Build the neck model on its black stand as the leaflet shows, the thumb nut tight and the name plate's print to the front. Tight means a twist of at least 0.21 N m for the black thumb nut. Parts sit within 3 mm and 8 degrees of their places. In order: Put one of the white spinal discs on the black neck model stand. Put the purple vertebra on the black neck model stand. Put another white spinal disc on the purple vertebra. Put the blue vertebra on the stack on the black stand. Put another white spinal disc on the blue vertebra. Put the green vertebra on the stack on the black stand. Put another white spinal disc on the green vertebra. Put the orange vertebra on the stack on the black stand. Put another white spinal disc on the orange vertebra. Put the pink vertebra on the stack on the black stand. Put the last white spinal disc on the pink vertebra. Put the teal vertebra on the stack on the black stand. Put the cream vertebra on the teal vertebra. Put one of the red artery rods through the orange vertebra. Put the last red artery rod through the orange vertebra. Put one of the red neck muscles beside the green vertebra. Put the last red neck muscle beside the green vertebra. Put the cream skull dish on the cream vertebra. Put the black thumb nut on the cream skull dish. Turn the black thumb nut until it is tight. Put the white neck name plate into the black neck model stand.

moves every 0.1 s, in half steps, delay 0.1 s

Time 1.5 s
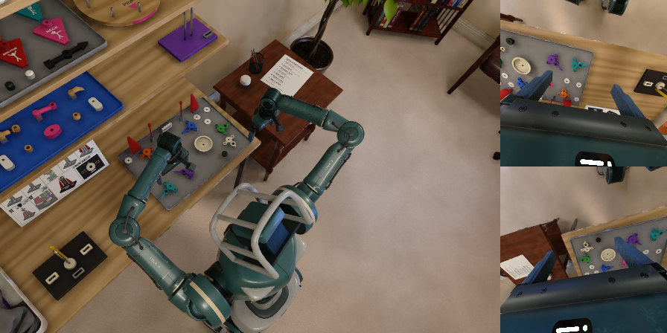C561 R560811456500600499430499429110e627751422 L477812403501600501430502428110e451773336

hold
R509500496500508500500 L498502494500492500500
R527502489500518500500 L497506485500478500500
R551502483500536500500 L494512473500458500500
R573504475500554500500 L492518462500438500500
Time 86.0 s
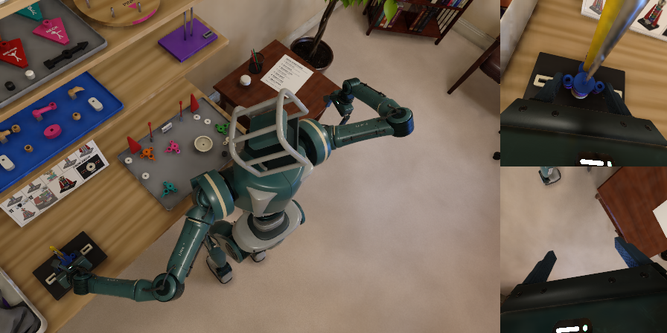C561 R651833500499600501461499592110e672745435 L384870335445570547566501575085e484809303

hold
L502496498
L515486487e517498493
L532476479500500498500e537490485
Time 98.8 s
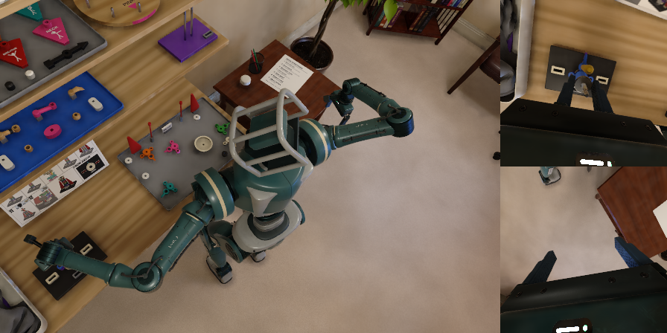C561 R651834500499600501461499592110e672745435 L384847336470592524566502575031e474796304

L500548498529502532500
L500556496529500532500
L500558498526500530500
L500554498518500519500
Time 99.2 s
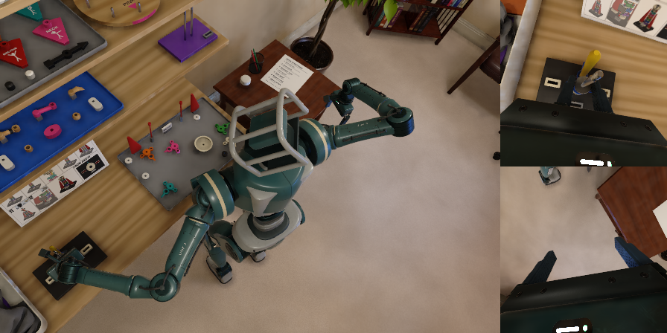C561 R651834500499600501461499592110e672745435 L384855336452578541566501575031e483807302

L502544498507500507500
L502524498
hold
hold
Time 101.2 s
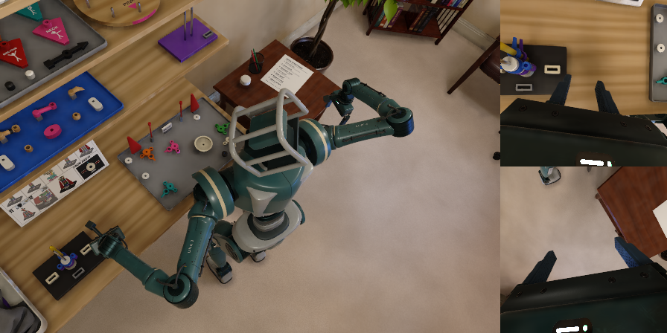C561 R651834500499600501461499592110e672745435 L421854360470586541582502557046e495782296

L583498606479554490500e431484521
L581498606477554492503e416494531
L578498602477554494500
L578498602480552496503
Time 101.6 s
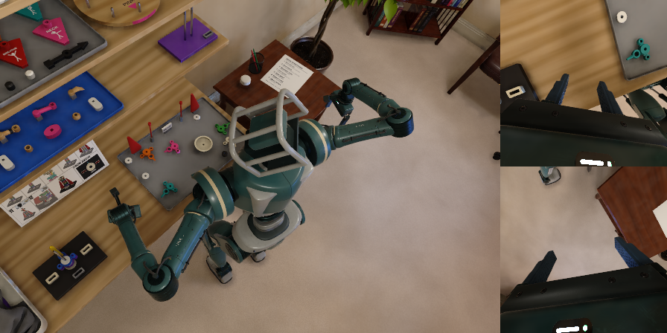C561 R651834500499600501461499592110e672745435 L441853385493595532599502516054e475777303

L578498602480550498500
L578502602480546500503
L576504602482542501500
L574506602484540503503
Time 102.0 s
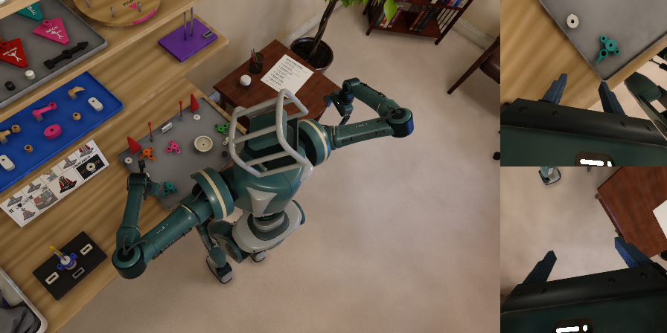C561 R651833500499600501461499592110e672745435 L458853406502598518598501481060e450783323

L575506604486538505500e404544656
L574508604488534505503
L572510605490532505500
L574514604490528503500
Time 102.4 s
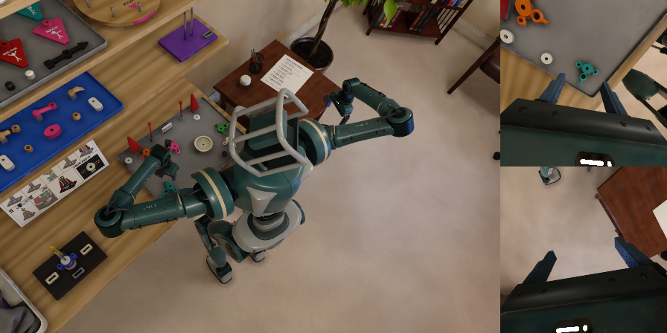C561 R651833500499600501461499592110e672745435 L473855428502600508590502456066e434792358

L575514606492526503500e496526673
L577514606494522502505
L577516606496518504500
L574520604498516502503
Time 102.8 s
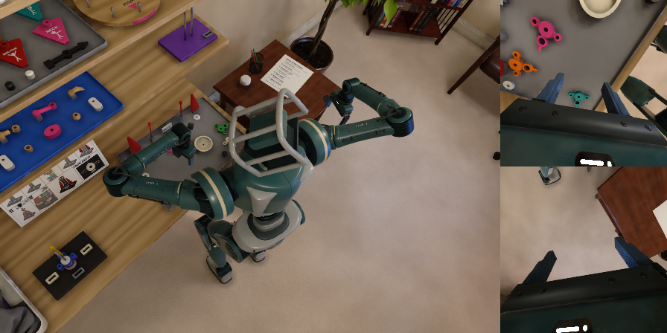C561 R651833500499600501461499592110e672745435 L489859450500600502581501442071e437798394

L574522604500514500500
L572524605500510500503
L572524605500510500500
L572524605500510500503
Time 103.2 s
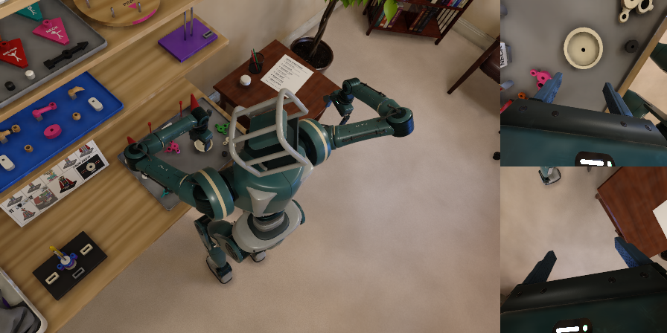C561 R651833500499600501461499592110e672745435 L505863472499600500576501435077e451802419

L573524607502510500500
L571526607502510500500
L566532603502510500500
L555538584502508502503
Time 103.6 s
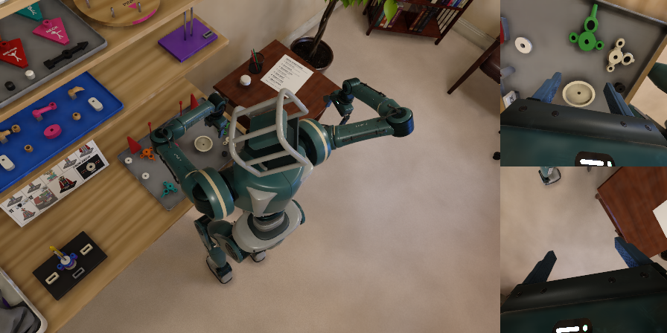C561 R651833500499600501461499592110e672745435 L520869494499600500571501430080e472805437

L536542553
L516534529502502500500
L503518512
hold
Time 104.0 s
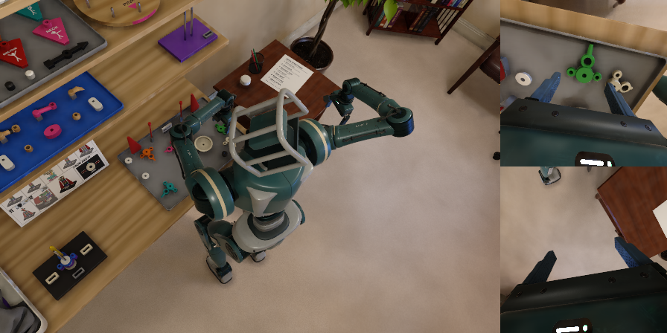C561 R651833500499600501461499592110e672745435 L526876502499600500570501428083e483807441

hold
hold
hold
hold
L500512500500498500500
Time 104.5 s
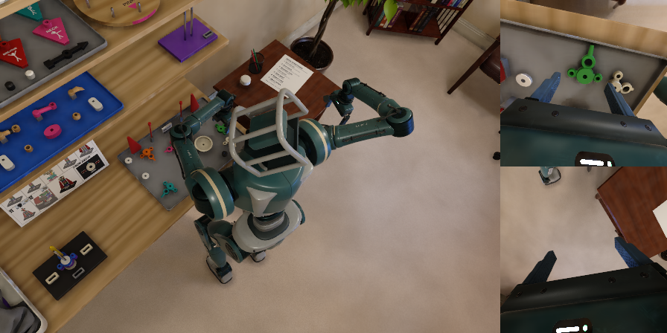C561 R651833500499600501461499592110e672745435 L525876502499600501570501428083e483807441

L500524500500496500500
L500526500
L500522500
L500518500
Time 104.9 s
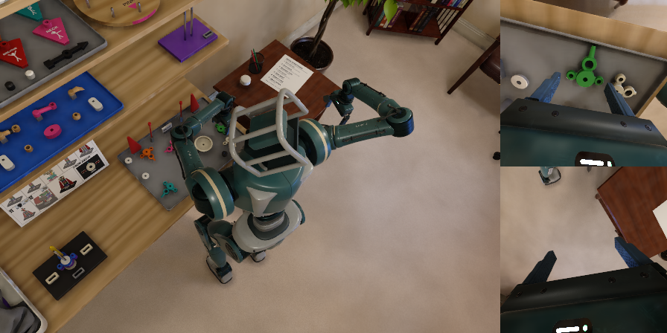C561 R651833500499600501461499592110e672745435 L525879502499600500571501430083e484809441

L500516502
L500516502
L500516500
hold
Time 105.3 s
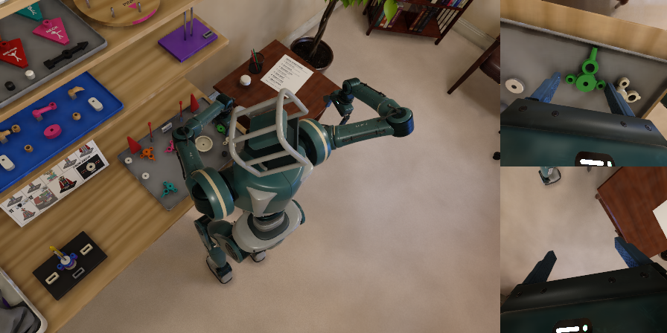C561 R651833500499600501461499592110e672745435 L525884502499600501571501430083e486811441

hold
hold
L500500500500500500460
L500500500500498500460
L500500500500498500460
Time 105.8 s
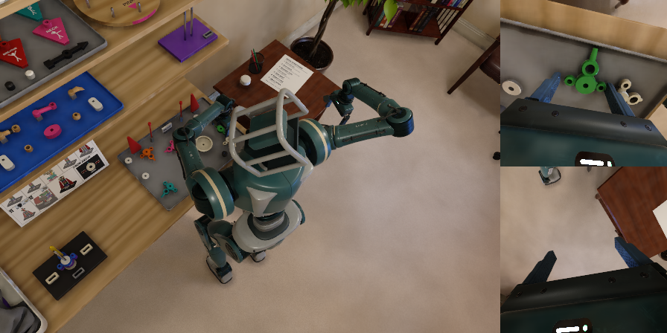C561 R651833500499600501461499592110e672745435 L525884502499600501571501430082e486812441

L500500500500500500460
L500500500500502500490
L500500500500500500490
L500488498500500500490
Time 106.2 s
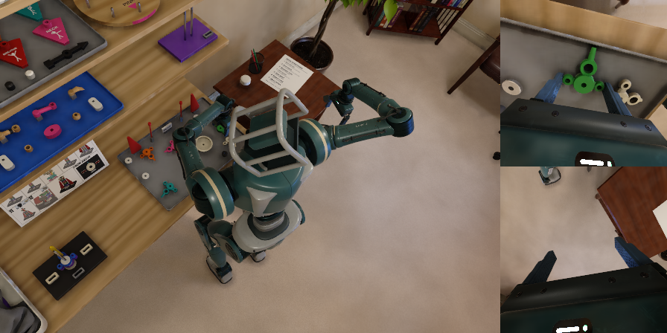C561 R651833500499600501461499592110e672745435 L525884502499600501571501430074e486812441

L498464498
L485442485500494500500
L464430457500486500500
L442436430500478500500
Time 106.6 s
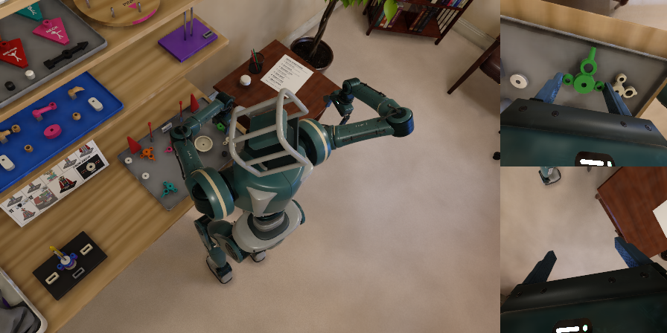C561 R651834500499600501461499592110e672745435 L524878501498600501572502431075e482808440

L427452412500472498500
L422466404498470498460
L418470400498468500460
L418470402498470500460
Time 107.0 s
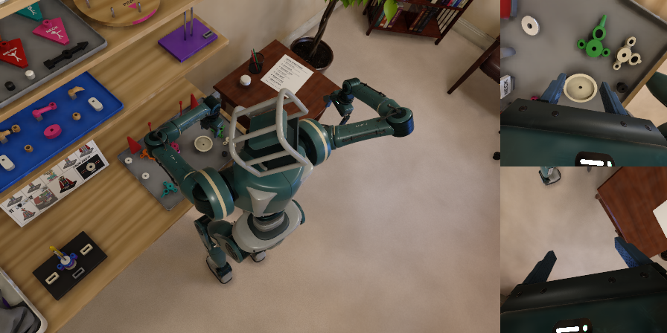C561 R651833500499600501461499592110e672745435 L508865482499600502585502448058e454803423

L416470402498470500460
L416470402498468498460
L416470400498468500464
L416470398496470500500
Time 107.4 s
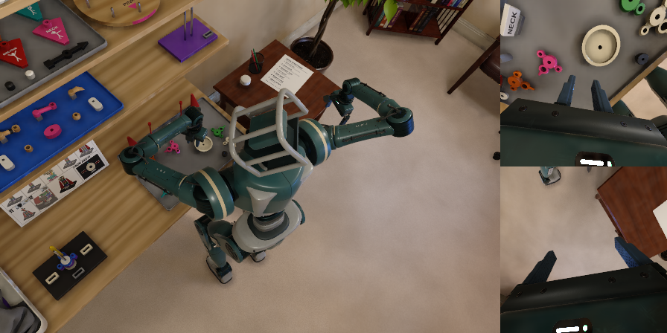C561 R651834500499600501461499592110e672745435 L490859461499600502595502469022e439799399

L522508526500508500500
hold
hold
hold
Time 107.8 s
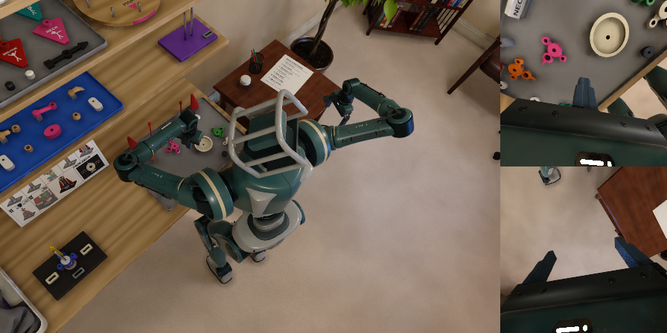C561 R651834501499600501461499592110e672745435 L491859462498600501595502468000e441800403

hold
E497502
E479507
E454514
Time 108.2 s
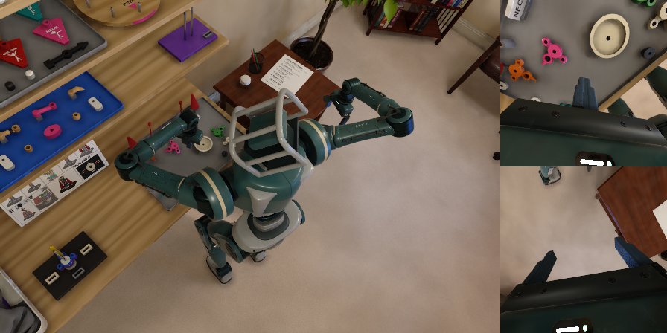C561 R651834500499600501461499592110e672745435 L491859462498600501595502468000e441800403

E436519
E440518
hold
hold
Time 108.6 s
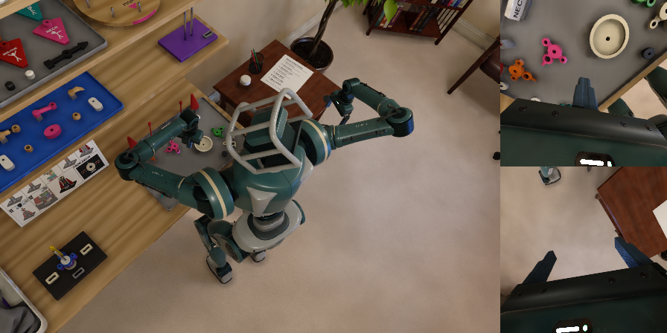C561 R651833500499600501461499592110e672745435 L491859462498600501595502468000e441800403

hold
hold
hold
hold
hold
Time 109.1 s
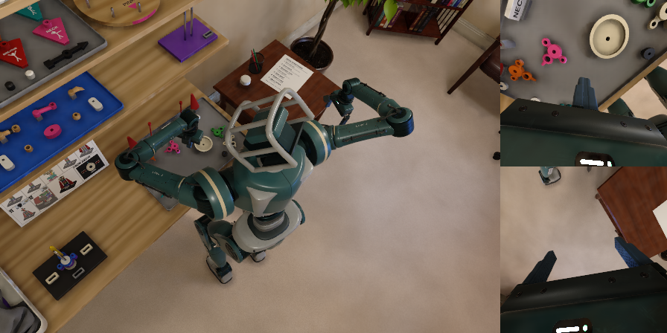C561 R651833500499600501461499592110e672745435 L491859462498600501595502468000e441800403

L515504516499504498514
L532510535499510498532
L553520561500518500500
L570526578500524500540
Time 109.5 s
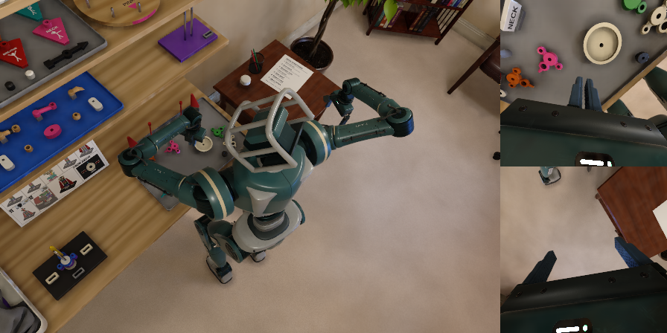C561 R651833500499600501461499592110e672745435 L495860467499600501593501463011e443801407

L580530587500528500540
L581532589500528500540
L576536589500526500540
L572540584500524500540
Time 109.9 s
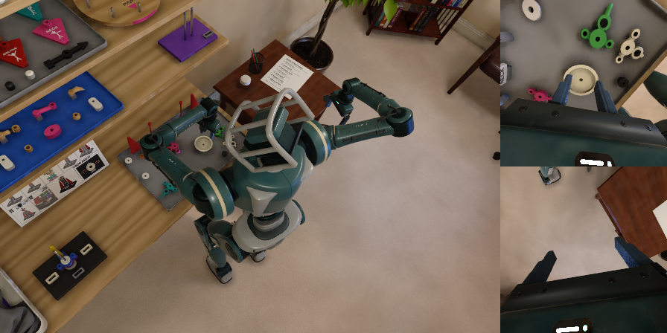C561 R651833500499600501461499592110e672745435 L514868487500600500583500444052e463805430

L552544559501518502500
L529542532503510501500
L509526514502504499500
L502508506502502499500
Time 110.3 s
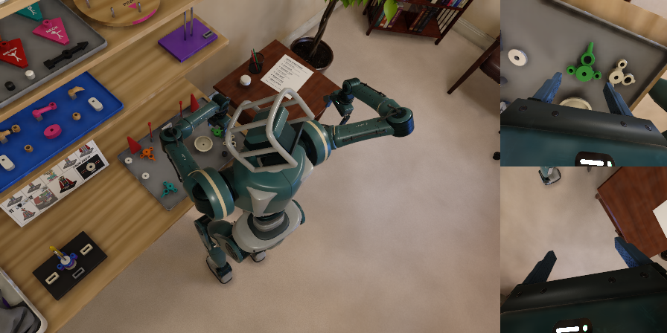C561 R651833500499600501461499592110e672745435 L521876496499600500577501437083e475809437

hold
hold
hold
L501512502
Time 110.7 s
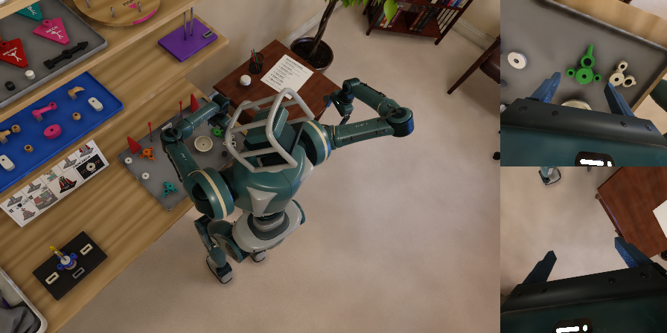C561 R651833500499600501461499592110e672745435 L521876496499600501577501436083e475809437

L501524504500498500500
L501526504
L501522504500498500500
L503520501
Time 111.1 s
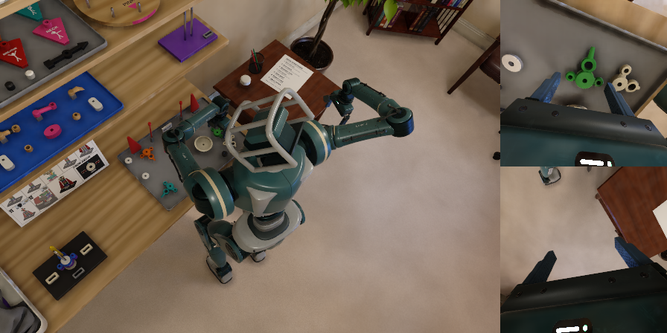C561 R651833500499600501461499592110e672745435 L522881497499600501578501437083e477811437

L501518502
L501516502
L500514500
L500508500
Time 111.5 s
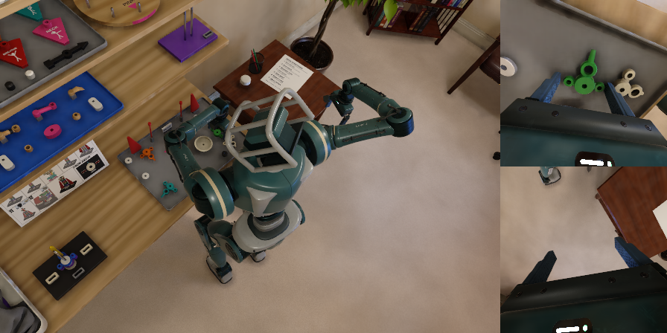C561 R651833500499600501461499592110e672745435 L522884497499600501578501438083e478813437

hold
L500500500
hold
L500500500500500500460
L500500500500500500460
L500500500500500500460
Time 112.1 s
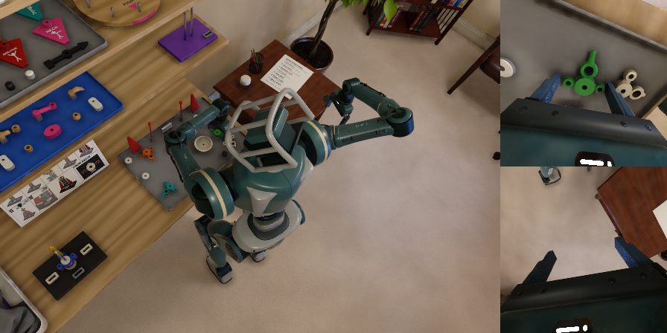C561 R651833500499600501461499592110e672745435 L522885497499600501578501438081e478813437

L500500500500500500490
L500496500500500500490
L499476496500500500490
L492452490500498500500
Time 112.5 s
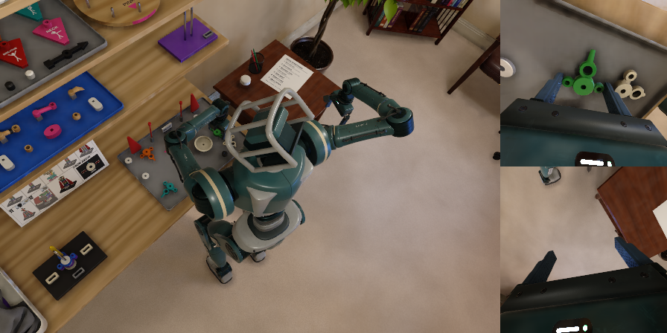C561 R651833500499600501461499592110e672745435 L522884497499600501578501438074e478813437

L471432468500490500500
L450428440500480500500
L428442416500474500500
L419460404497472499500
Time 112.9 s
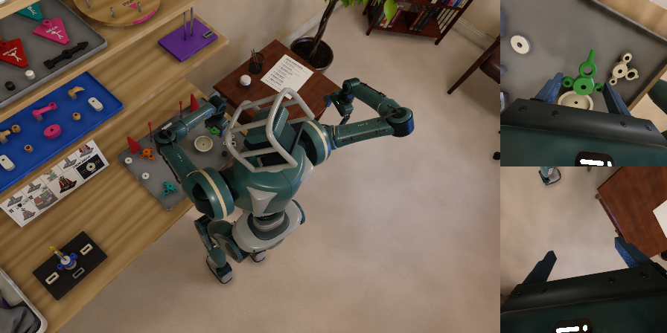C561 R651834500499600501461499592110e672745435 L514870488499600502584502445074e461806429

L415468399497470499500
L414466398497470499500
L413466398498468501500
L413468398498468501500
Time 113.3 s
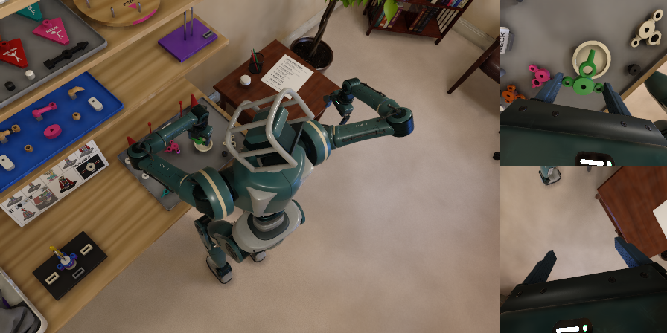C561 R651833500499600501461499592110e672745435 L496863467499600502594501465074e443802407

L412468396498470501500e444466374
L414466398497470499500
L414466398497468499500
L413468398498468501500
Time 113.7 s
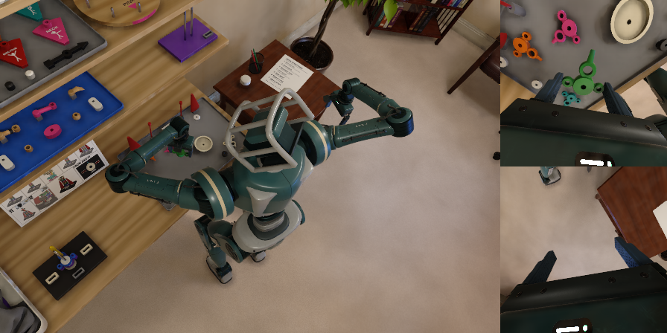C561 R651833500499600501461499592110e672745435 L478855446499600501599501487074e433795379

L413470398498470501500
L413470400498470501500
L415468399498470501500
L416468401500470500500
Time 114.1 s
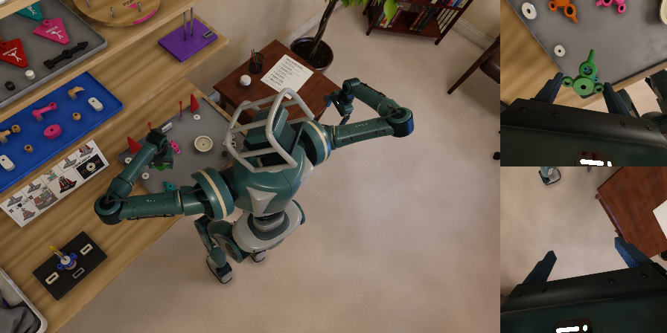C561 R651833500499600501461499592110e672745435 L459849425499600501600501510074e436789349

L415468399500470500500
L415468399498470501500
L414466398498468501500
L415468399497470499500
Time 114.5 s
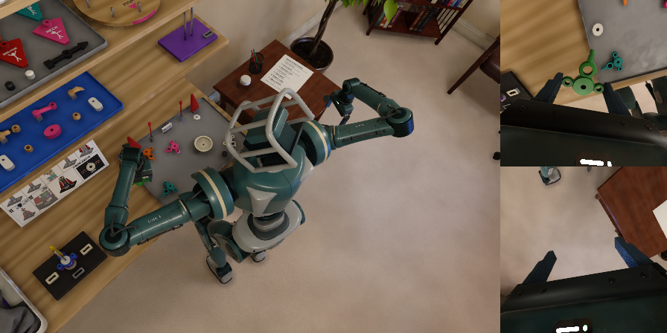C561 R651833500499600501461499592110e672745435 L441842404499600500595501532074e448783325

L416468401500470500500e550496440
L416468401500470500500
L418468401500470500500
L417468399498470501500
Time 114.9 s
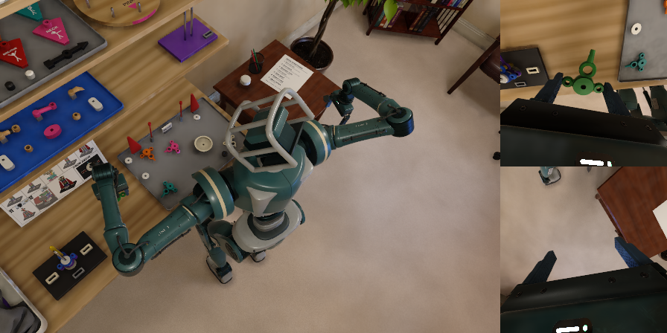C561 R651833500499600501461499592110e672745435 L422835383500600500585500552074e458782314

L415470399498472501500
L411474399498474501500e505500496
L409482400498476501500e495502504
L410490402499482503500e485500512
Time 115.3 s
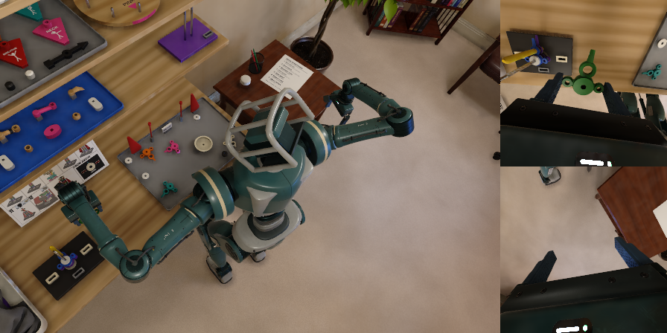C561 R651834500499600501461499592110e672745435 L403829361500600500573500568074e460782312

L412498403499488503500e482502515
L418506407499492503500
L433510425
L451510450
